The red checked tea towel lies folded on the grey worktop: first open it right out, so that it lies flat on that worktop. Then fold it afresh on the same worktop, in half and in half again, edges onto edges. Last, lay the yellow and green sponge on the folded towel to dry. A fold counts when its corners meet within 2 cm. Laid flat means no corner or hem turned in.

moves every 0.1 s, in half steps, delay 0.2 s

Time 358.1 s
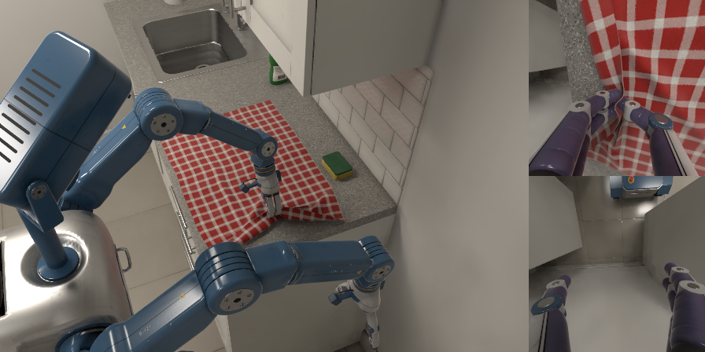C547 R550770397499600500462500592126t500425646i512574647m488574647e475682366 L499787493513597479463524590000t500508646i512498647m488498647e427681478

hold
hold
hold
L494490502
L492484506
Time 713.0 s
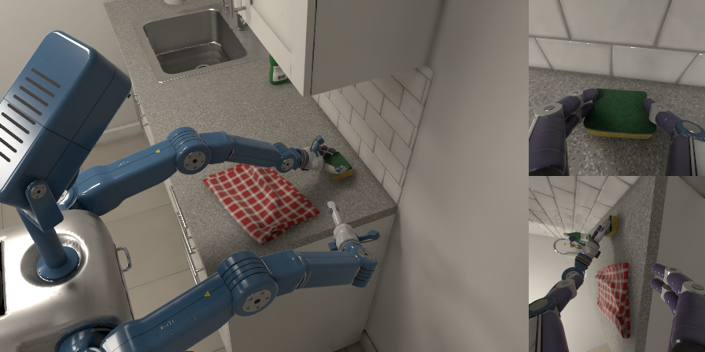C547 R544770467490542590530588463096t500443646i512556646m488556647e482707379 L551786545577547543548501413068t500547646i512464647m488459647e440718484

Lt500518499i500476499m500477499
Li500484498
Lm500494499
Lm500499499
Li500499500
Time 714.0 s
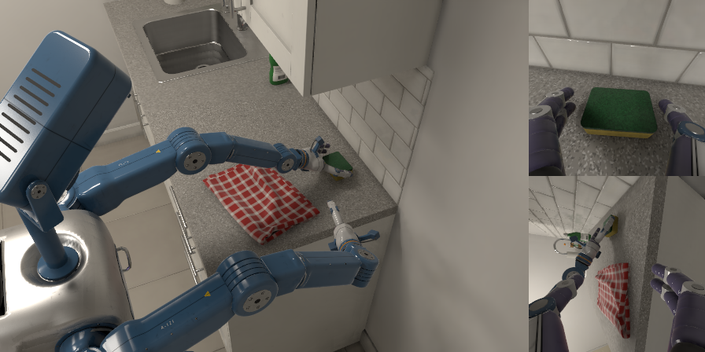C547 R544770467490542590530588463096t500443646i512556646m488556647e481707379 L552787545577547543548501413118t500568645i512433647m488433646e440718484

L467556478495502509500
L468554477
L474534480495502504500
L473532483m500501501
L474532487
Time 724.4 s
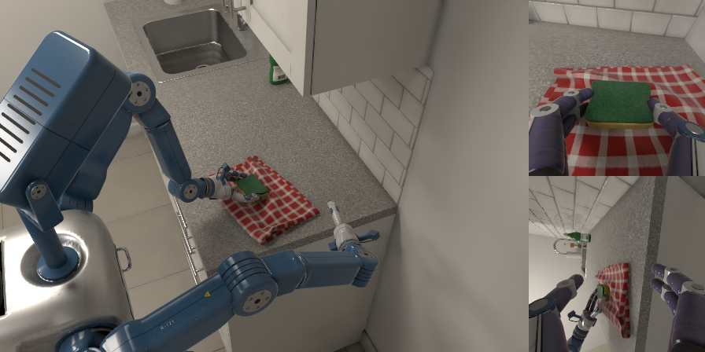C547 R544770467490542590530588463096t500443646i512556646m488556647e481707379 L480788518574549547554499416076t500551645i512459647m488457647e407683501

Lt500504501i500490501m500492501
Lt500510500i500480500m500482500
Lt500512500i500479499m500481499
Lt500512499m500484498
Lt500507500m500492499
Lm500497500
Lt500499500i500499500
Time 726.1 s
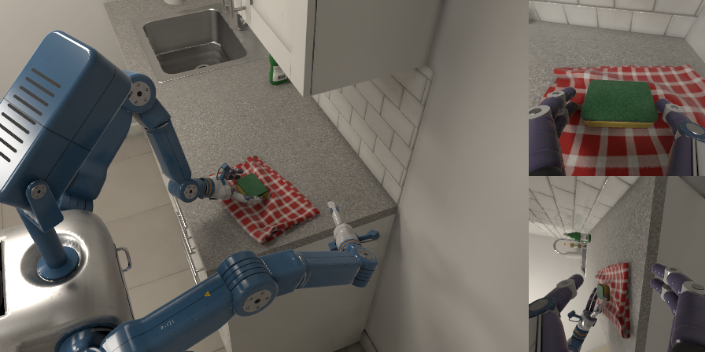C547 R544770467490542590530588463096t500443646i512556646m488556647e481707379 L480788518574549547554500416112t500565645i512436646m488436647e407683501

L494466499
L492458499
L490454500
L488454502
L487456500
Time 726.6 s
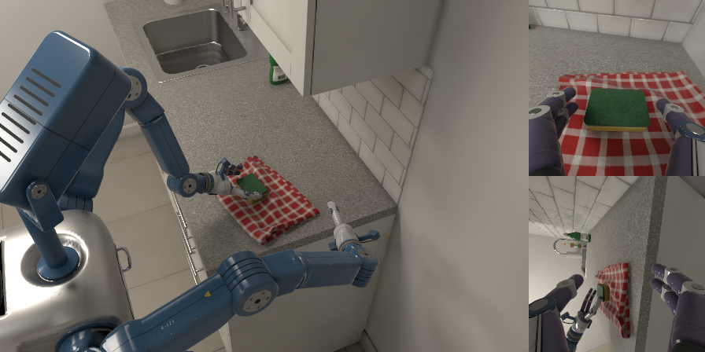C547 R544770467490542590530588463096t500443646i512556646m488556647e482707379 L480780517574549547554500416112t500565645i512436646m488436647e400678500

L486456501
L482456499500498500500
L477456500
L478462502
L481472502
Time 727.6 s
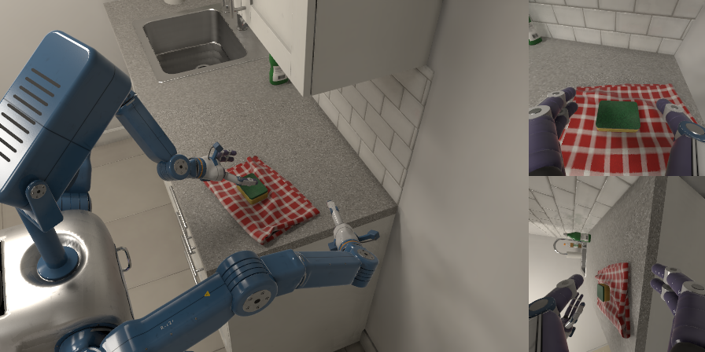C547 R544770467490542590530588463096t500443646i512556646m488556647e482707379 L477766516573549547554500416112t500565645i512436646m488436647e382673502

hold
L491496505
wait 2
R483494483500500500500t500487500i500512500m500512500 L491494505t500508501i500490500m500490500
R482484471500502500500t500485501i500515501m500515501 L491492505
R474478455500506500500 L490488503
R465478441501508502500i500509500m500509500 L488484502t500503499
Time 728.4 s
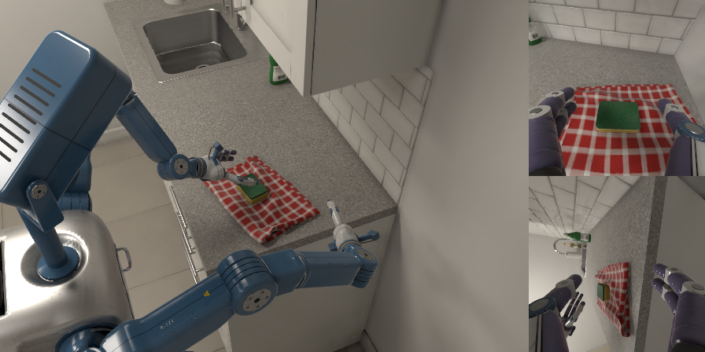C547 R543768465491542590531587463115t500434646i512565647m488565647e481703378 L477766517573549547554500416126t500572646i512428646m488428647e382673502

R463474435501508502500t500495499 L488482502t500502499
R464476436500508500500 L490484503
R465480438500508500500t500497499 L491484505
R465482438500510500500 L491484505
R465484438500510500500 L490484503
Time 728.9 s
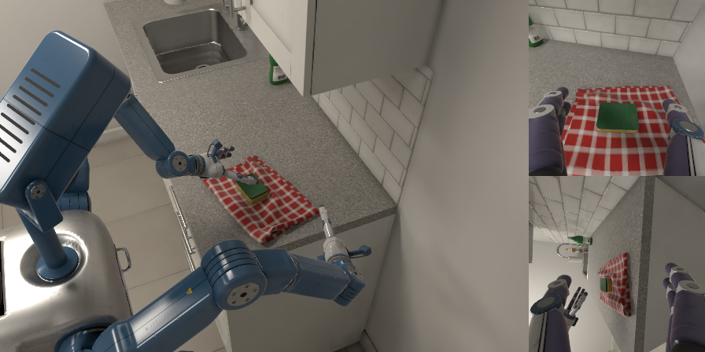C547 R536763450498542591527588460126t500425646i512574647m488575647e475685370 L476763516573549547554500416126t500575645i512426646m488426646e379671501

R465484438500510500500 L490484503
R470488447498508501500 L488486504
R477492462498506501500 L488490504
R485496481 L491494505
R492498493 L492496506
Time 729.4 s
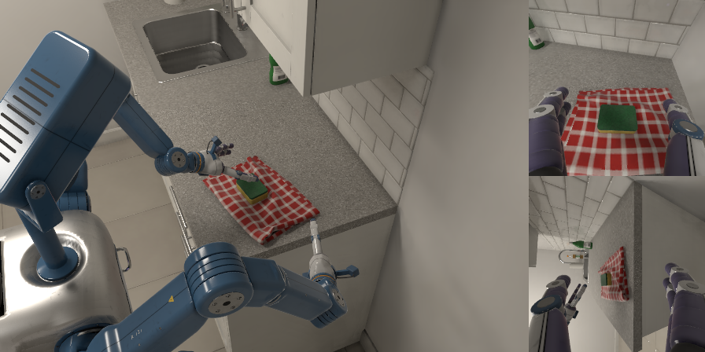C547 R529760436506542591523588458126t500425645i512574647m488574647e471675360 L476760516573549547554500416126t500575645i512426646m488426646e376671501

hold
hold
hold
R496490498e524522514 L490488503e549482481
R496476498e524508514 L491472505e549466481
R496458498e523492512 L491456505e547450482
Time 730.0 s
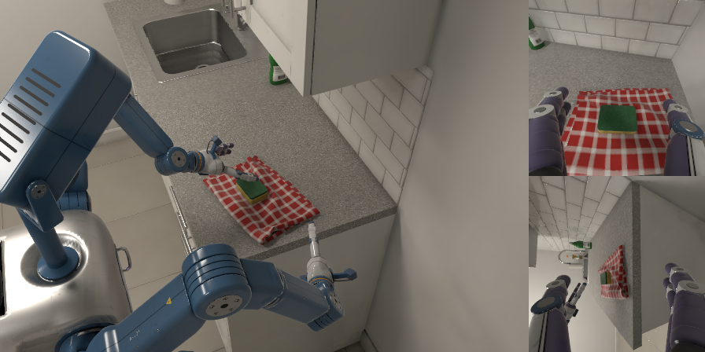C547 R528760436506542591523588458126t500425645i512574647m488574647e471674359 L476760516573549547554500416126t500575645i512426646m488426646e376670501

R496444498e520482512 L489444506e542444482
R495440497e519480511 L488440504e538442480
R496444498e520482512 L488444504e543442480
R496452498e524486514 L488450504e549444481
R496458498e525490516 L491454505e550446483
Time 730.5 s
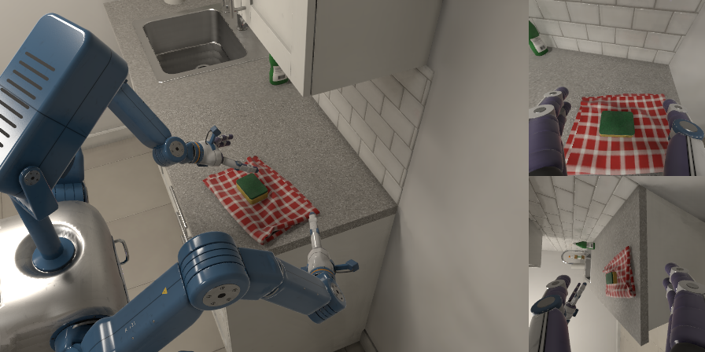C547 R528748435506542591523588458126t500425645i512574647m488574647e470662359 L476748516573549547554500416126t500575645i512426646m488426646e375659500

R497456500e525490516 L492454506e550446483
R496456498e525488516 L489452506e550446483
R496460498e528492516 L489458506e557446485
R496474498e531502516 L488472504e560458485
R496490498
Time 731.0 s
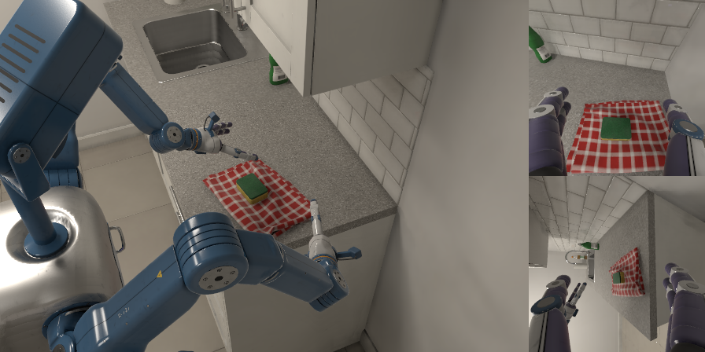C547 R528737435506542591523588458126t500425645i512574647m488574647e470650359 L476737516573549547554500416126t500575645i512426646m488426646e375647501

hold
hold
L489494506
hold
hold
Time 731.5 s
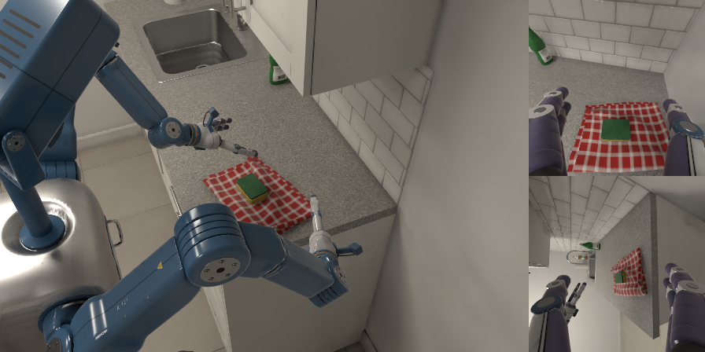C547 R529736436506542591523588458126t500425645i512574647m488574647e471649359 L476735516573549547554500416126t500575645i512426646m488426646e376646501

hold
hold
hold
hold
hold
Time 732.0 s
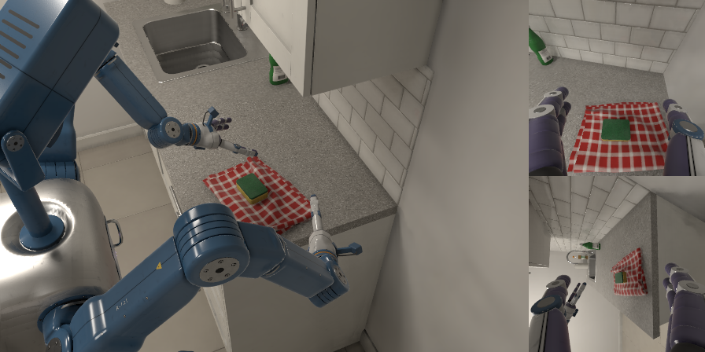C547 R528736435506542591523588458126t500425645i512574647m488574647e471649359 L476735516573549547554500416126t500575645i512426646m488426646e375646501

hold
hold
hold
hold
hold
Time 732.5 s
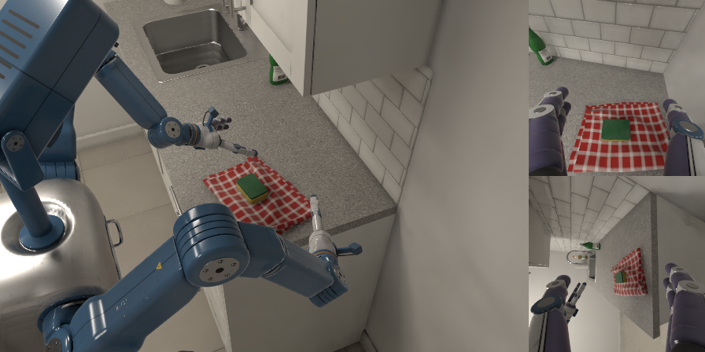C547 R528736435506542591523588458126t500425645i512574647m488574647e471649359 L476735516573549547554500416126t500575645i512426646m488426646e375646501

hold
hold
hold
hold
hold
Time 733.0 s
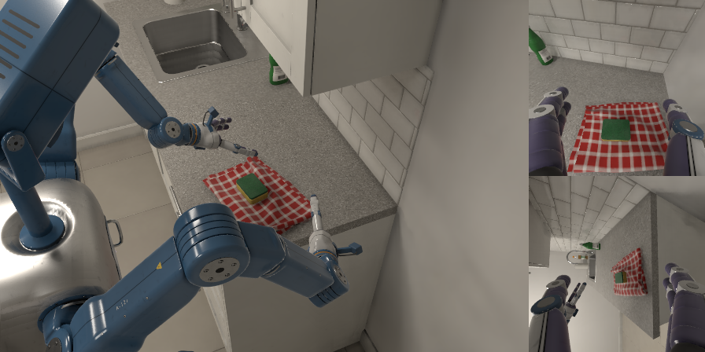C547 R528736435506542591523588458126t500425645i512574647m488574647e471649359 L476735516573549547554500416126t500575645i512426646m488426646e375646501

done
